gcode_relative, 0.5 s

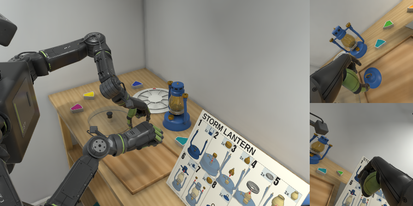R 536 -123 202, 61 31 -73, 65 33 68, 0, tips 21 44 81, 17 48 124, 6 44 74, -10 40 66, -22 38 60. L 481 145 87, 0 0 -100, -86 -51 0, 43, tips 15 -9 124, 15 -89 125, 6 -44 74, -10 -40 66, -22 -39 60. Base. Camera 482 -962 870, 5 85 -53, 100 -7 -2

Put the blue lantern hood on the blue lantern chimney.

T2 G91 G1 X-0.1 Y-0.1 Z-16.1 A0.0 B0.0 C0.0 S20.8
T2 M100 (thumb) 0.0 -5.1 -0.2
T2 M100 (index) 0.1 10.5 -0.3
